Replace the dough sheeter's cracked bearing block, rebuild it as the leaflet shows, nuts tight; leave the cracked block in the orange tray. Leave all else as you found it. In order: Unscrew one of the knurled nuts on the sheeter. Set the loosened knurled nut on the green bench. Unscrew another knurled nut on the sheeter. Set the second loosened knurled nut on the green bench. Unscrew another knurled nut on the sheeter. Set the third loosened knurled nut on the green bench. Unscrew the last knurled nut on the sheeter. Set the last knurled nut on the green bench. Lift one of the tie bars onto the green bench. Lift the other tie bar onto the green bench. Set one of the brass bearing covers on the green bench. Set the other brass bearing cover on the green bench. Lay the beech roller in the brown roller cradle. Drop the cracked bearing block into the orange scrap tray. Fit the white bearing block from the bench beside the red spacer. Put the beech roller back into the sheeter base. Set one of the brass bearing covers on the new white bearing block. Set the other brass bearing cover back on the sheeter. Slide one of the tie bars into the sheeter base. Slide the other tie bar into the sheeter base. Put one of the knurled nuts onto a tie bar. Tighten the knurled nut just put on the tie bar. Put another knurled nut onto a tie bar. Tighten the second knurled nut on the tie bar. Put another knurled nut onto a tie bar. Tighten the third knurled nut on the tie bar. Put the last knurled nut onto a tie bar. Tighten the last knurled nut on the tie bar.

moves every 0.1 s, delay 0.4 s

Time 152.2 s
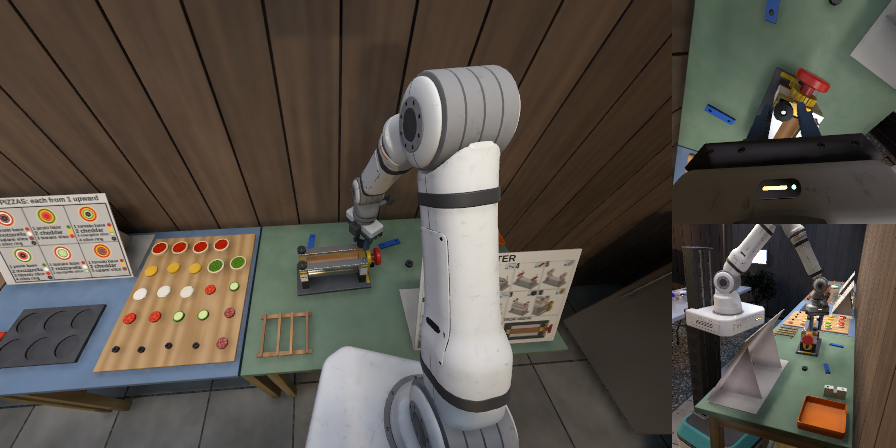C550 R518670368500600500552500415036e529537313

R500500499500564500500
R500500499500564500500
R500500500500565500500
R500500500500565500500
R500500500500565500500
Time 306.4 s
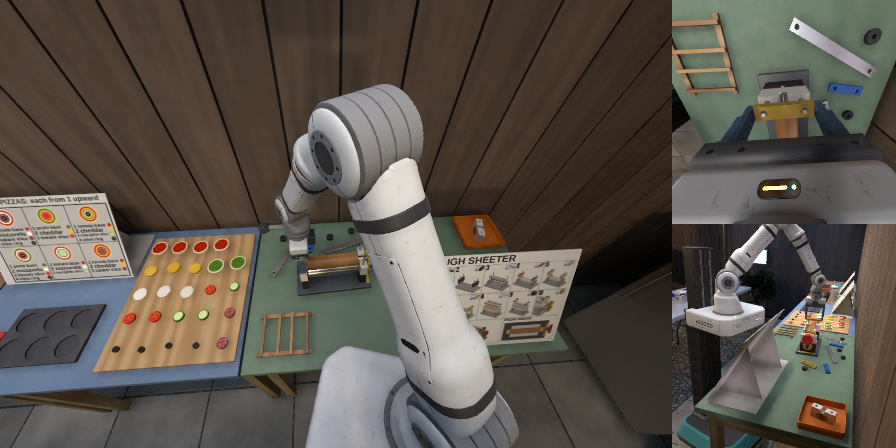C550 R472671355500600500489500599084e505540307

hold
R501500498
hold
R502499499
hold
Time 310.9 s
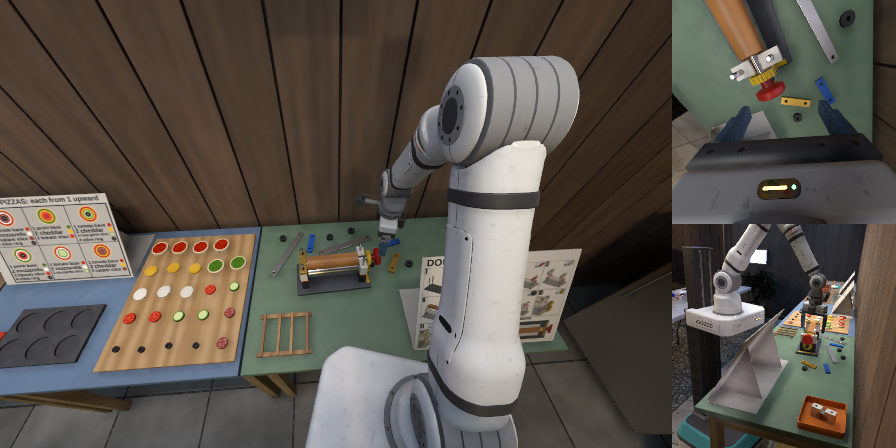C550 R541668369500600500525500597098e541536313

R505541501501506499500
R501524500501503499500
R499510500
hold
R500500500
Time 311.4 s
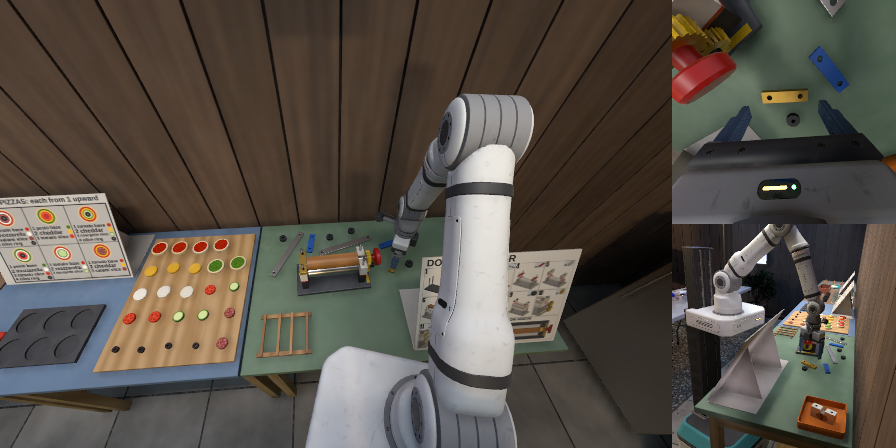C550 R552694371500600500539500592098e548552330

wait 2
R500509500
R499517501
R499520501500501500500
R500516501500501500460
R500509499500500500460
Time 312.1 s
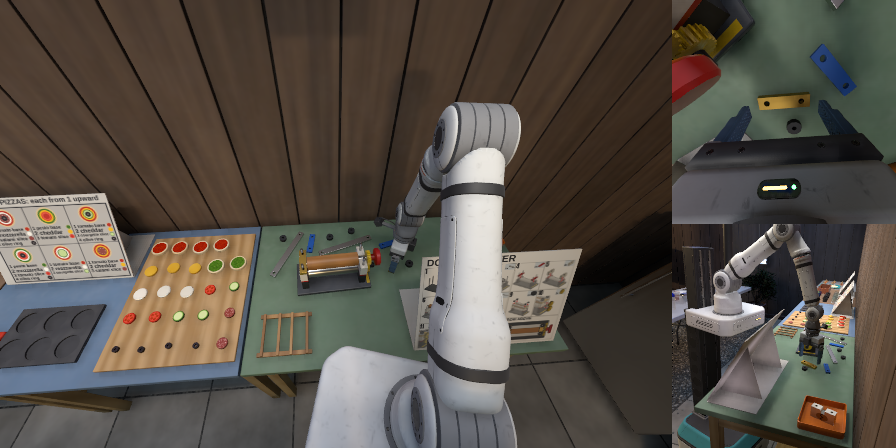C550 R552697371500600500540500592098e548555332

R500504499500500500460
R500500500500500500460
R500499500500500500460
R500499500500500500490
R500498500500500500490
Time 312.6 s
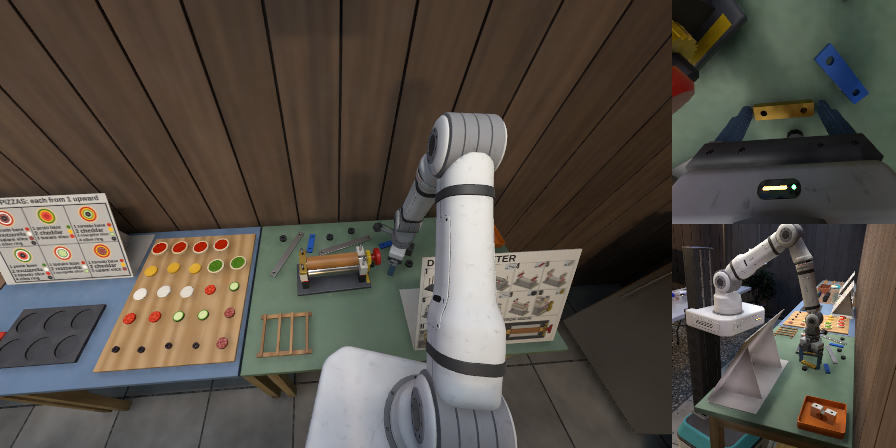C550 R552705371500600500541500591091e548560336

R500491500500499500490
R500481500500497500500
R499465500500494500500
R498452499500491500500
R495443498500489500500
R491442497500488500500
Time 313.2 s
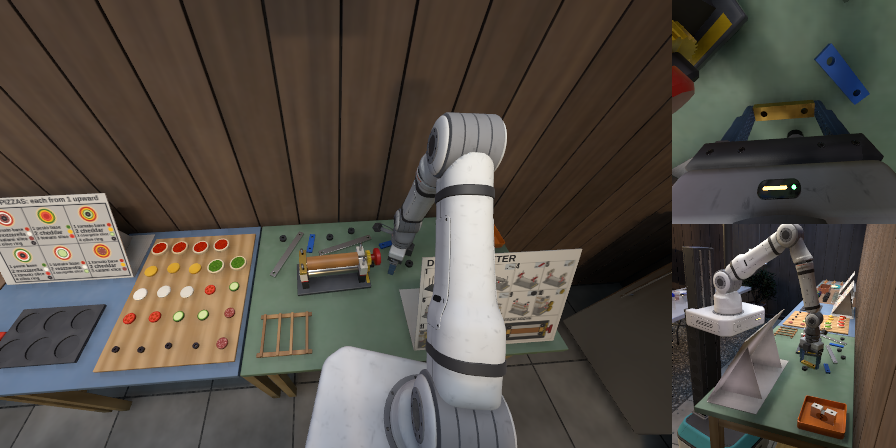C550 R552703371500600500540500592084e548558334

R481444493500486500500
R471448489500485500500
R460456485499485500500
R453466483499486500500
R450479483499487500500
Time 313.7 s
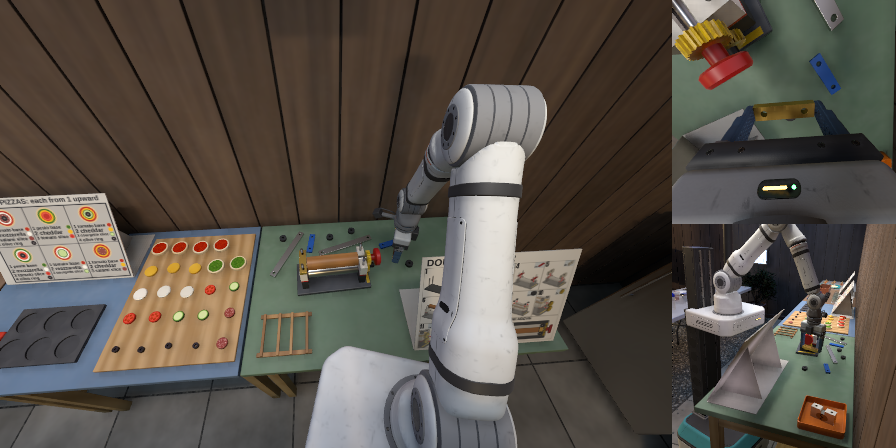C550 R549678371500600500523500597084e545540317

R452489484500489501500
R464503488500490501500
R477514493500492501500
R489518497499494500500
R496513500500497500500
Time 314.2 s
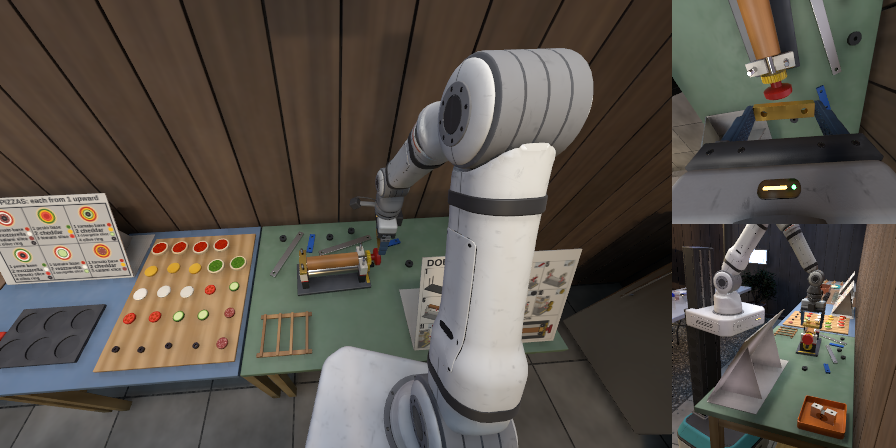C550 R528660363501600500499500600084e534530303

R499506499
hold
R500500500
hold
hold
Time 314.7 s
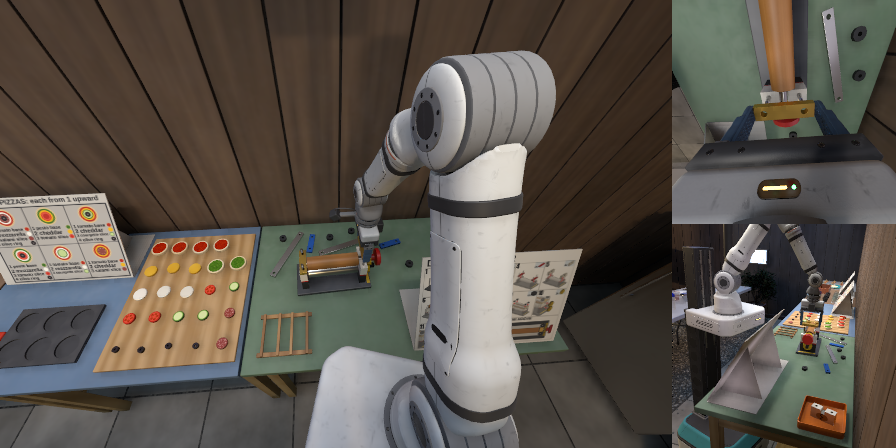C550 R519666361500600500488500599084e530532306

hold
hold
R500500500
R500501500
R500503500
R500504500
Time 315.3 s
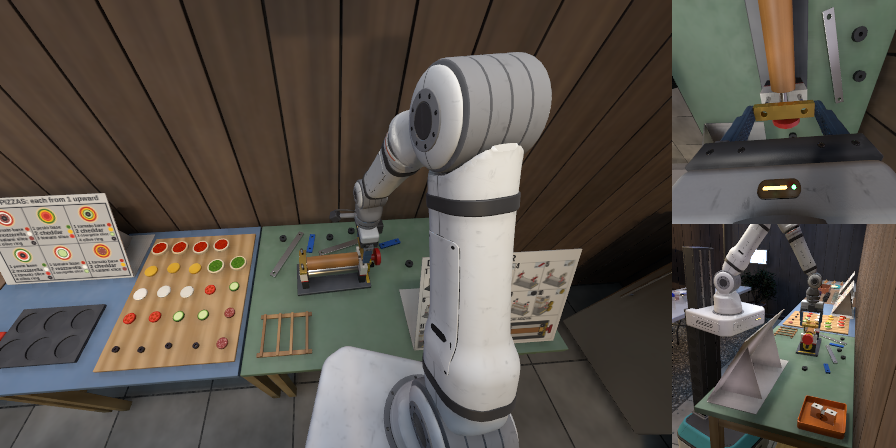C550 R519666361500600500489500599084e530533307

R500505499
R500505499
R500505500
R500505500
R501505500
R501505500
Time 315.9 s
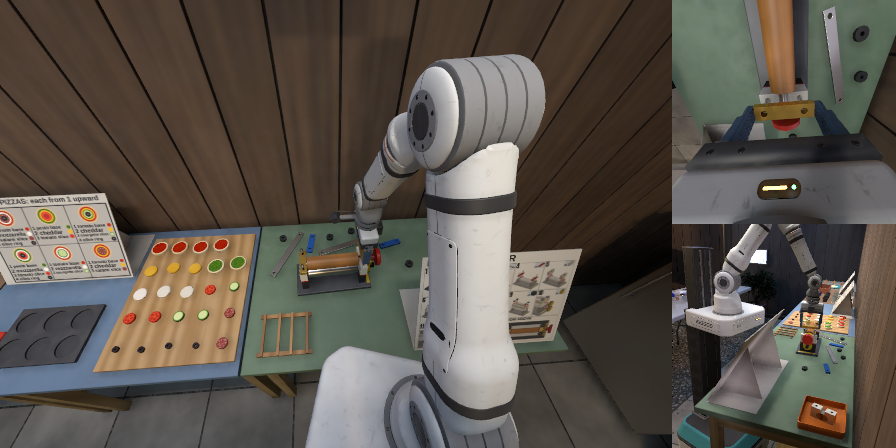C550 R519668361500600500489500599084e530534308

R500505500
R500505500
R500505500
R500499500
hold
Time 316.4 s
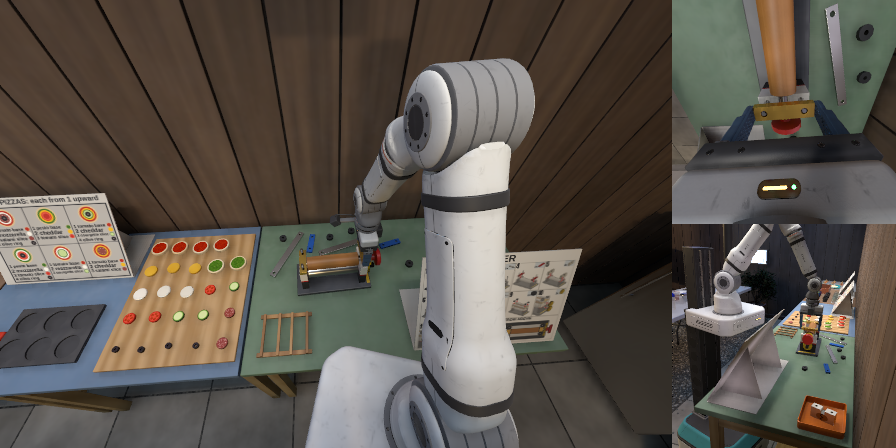C550 R520671361500600500488500599084e530535310

hold
hold
hold
hold
hold
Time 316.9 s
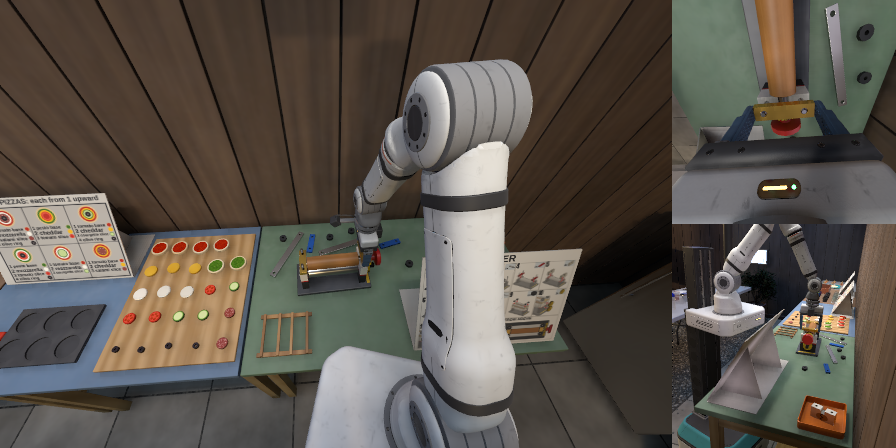C550 R520671361500600500489500599084e530535310

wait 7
R501500500
hold
R500500501
hold
R499500500
R499501499
hold
R500501498
